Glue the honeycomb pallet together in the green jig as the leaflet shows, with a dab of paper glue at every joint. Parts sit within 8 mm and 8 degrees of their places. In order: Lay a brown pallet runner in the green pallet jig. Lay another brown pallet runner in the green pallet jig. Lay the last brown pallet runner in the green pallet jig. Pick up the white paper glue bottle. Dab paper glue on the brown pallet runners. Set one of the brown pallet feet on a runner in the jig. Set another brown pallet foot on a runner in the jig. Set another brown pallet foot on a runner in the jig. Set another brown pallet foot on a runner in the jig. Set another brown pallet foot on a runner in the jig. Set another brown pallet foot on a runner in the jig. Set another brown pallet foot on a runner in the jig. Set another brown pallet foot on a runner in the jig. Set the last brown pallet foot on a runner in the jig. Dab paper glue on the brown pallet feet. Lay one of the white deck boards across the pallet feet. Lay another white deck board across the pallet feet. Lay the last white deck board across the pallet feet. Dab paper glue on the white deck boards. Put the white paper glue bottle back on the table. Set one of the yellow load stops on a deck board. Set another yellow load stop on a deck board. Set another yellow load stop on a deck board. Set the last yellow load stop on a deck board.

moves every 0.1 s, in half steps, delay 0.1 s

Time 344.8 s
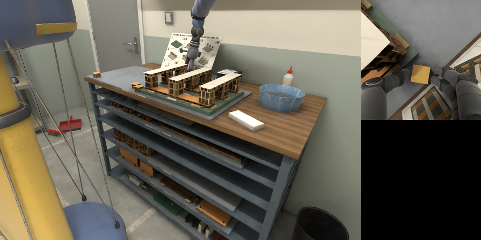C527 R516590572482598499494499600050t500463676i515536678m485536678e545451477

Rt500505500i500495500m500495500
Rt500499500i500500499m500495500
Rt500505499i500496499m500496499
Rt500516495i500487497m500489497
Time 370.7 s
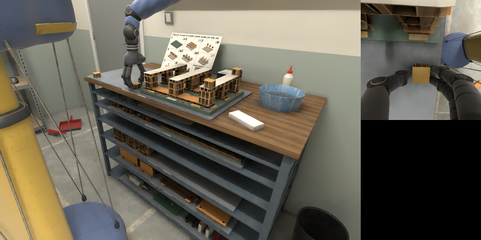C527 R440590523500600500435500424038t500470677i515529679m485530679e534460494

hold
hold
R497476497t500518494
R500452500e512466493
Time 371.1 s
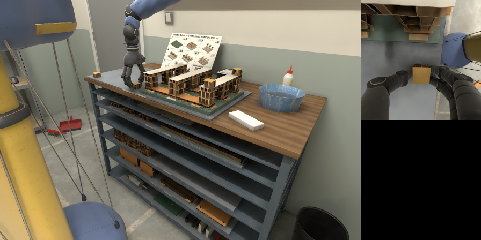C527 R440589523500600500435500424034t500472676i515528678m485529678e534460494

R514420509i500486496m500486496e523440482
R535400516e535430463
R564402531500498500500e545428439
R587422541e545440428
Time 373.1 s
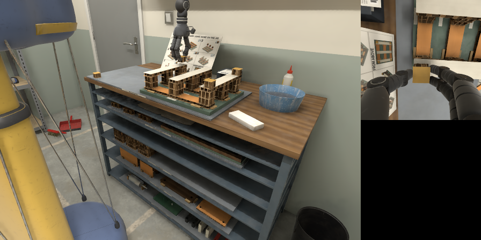C527 R504558555500600500437500423034t500472676i515528678m485529678e551434464

R497500499
R496510501499504498500
R496518506499508498500
R495520504
R496516501
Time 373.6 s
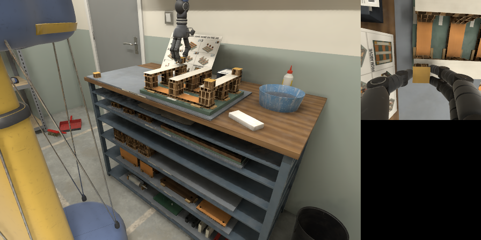C527 R504559555500600500435500424034t500472676i515528678m485529678e551435466

hold
R499502496
hold
hold
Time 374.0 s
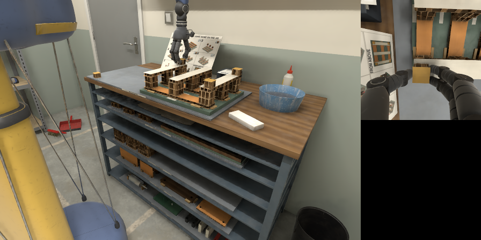C527 R504562556500600500434500425034t500472676i515528677m485529678e551436467

R497498499
hold
R497498499
hold
R497496499
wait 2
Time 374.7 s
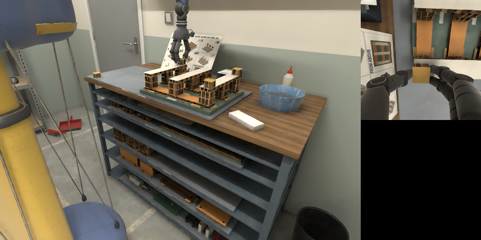C527 R504562556500600500434500425034t500472676i515528677m485529678e551436467

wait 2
R497498497500500500500t500508498i500493499m500493499
R497502497t500499500i500500501m500501500
Rt500498500i500502500m500502500
Rt500498500i500503500m500503500
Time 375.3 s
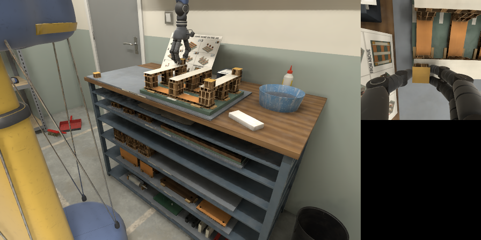C527 R504562556500600500434500425037t500470676i515529678m485530678e551436467

Rt500497500i500504499m500504500
Rt500491500i500508500m500508500
hold
hold
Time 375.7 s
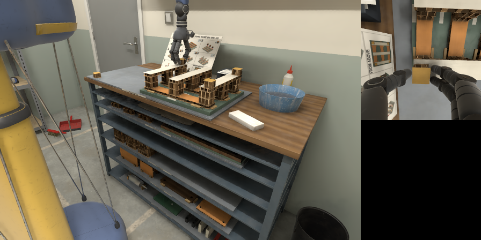C527 R504563556500600500434500425049t500464676i515535678m485535678e551436467

hold
hold
R497484499i500501500
R497462499
R475444501
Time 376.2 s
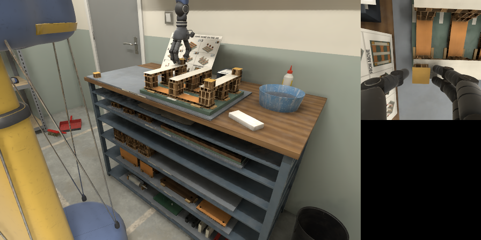C527 R504562556500600500434500425056t500460676i515538678m485539678e551436466

R440438507500502500500e490472523
R403454511500504500500e475454555
R377482517e463466579
R367506518497504499500
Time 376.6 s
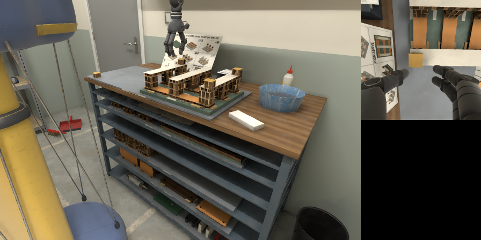C527 R494551557500600501433500426056t500460676i515538678m485539678e549430471

R367520517498504501500
R369522518500504500500e452520586
R369522516501504502500e441522590
R368522514e437520590
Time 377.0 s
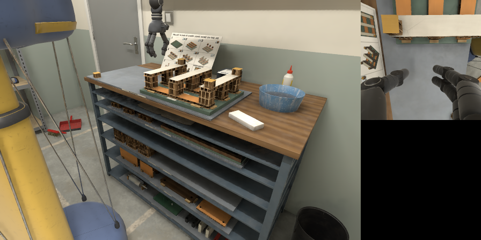C527 R467554561501600500431500428056t500460676i515538678m485539678e538430491

R368520514500504500500
R367520517500504500500
R367522518
R369522518501504502500e419530582
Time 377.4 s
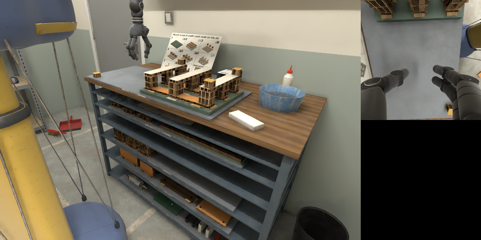C527 R439559564501600500429500430056t500460676i515538678m485539678e523434511

R369522516e413524578
R367522517500504500500
R367522518502504499500
R367522517
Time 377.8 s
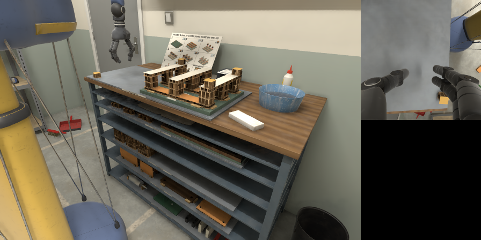C527 R412565568500600499427500432056t500460676i515538678m485539678e503440528

R367522517501504502500e393530562
R371522517
R374524514502504499500
R400528510e411524536
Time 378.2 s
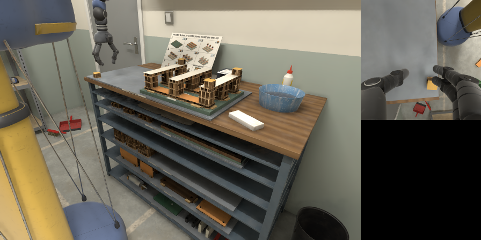C527 R385570572500600499425500434056t500460676i515538678m485539678e480446542

R442532506e442496523
R479528502501500502500e474490510
R496516500e493498503
hold
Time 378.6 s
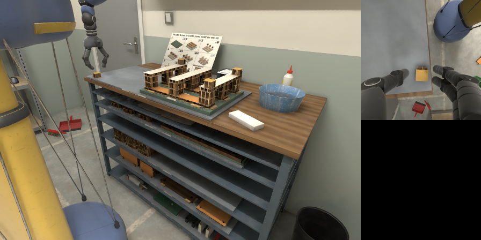C527 R370577574501600499424500435056t500460676i515538678m485539678e465447547

R501500497
hold
hold
R496500500
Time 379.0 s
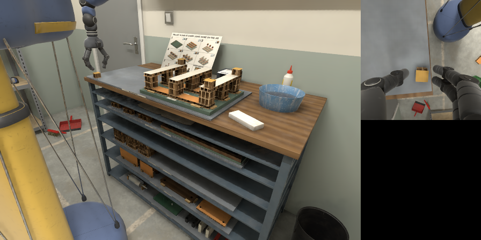C527 R371577574500600500424500434056t500460676i515538678m485539678e465447547

R489508504
R481522512
R474538515500498500500
R474550515
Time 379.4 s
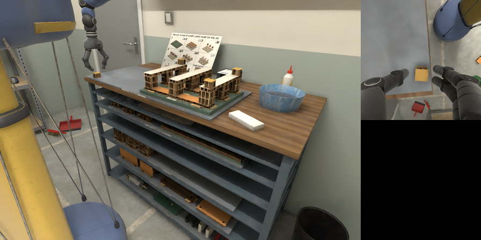C527 R369579575500600500424500434056t500460676i515538678m485539678e463449548

R480546510502498499500
R493534503
R497516499
hold
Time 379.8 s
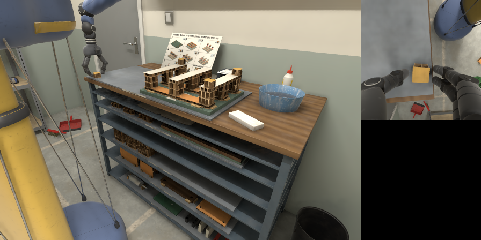C527 R365589578500600500425500434056t500460676i515538678m485539678e458456549

hold
Rt500504500i500496500m500496500
Rt500512500i500488500m500488500
Rm500488500
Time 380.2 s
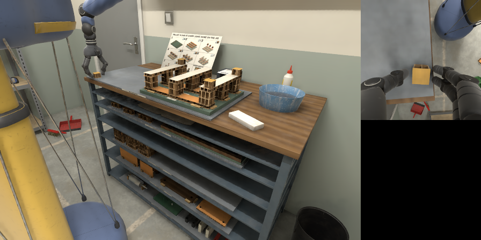C527 R366590577500600500425500434055t500460676i515538678m485538678e458456549

Rt500503500i500497500m500497500
Rt500513496i500490497m500490497
Rt500522492i500484495m500484495
Rt500525491i500480494m500480494
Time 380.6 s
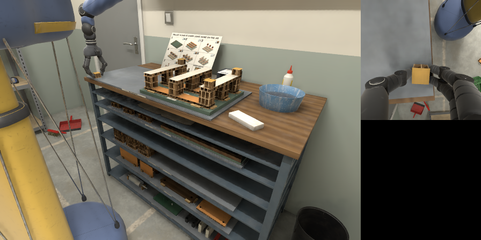C527 R366590577500600500425500434037t500470676i515529678m485529678e458456549

Rt500524491
Ri500480494m500480494
Ri500481494m500481494
Rt500522492i500482495
R497496499m500482495
R497478499i500483495m500483495
R504456494t500521493e515468500
R536442471500498500500e546458490
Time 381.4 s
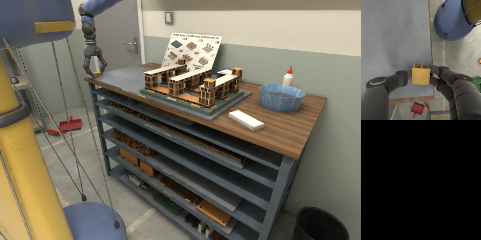C527 R365588577500600500425500434034t500472676i515528678m485528678e459455549

R570442444500496500500e583458476
R594448428500496500500e604462463
R601460419498496501500t500520493i500484495m500484495e607472455
R602464421498496501500e607472449
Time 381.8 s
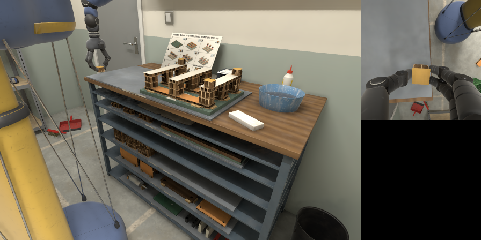C527 R375578570500600501426501432034t500471676i515528678m485528678e474446544

R602468421497494499500t500519493e609472444
R602468421497494499500e606472436
R603468418497496499500e607472429
R604464420497496499500e606468421
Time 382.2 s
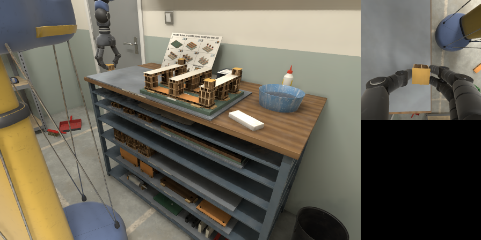C527 R399571552500600501429500429034t500471676i515528678m485528678e496440533

R602472416497496499500e602478416
R601466419497494499500e606474404
R602466421e604476394
R602470421499496498500e599476387
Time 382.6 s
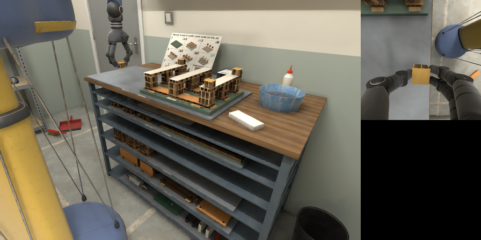C527 R422563536499600501432500427034t500471676i515528678m485528678e518433516

R600466421499494498500
R596468423
R594472424497496499500
R595472425497496499500e579486352
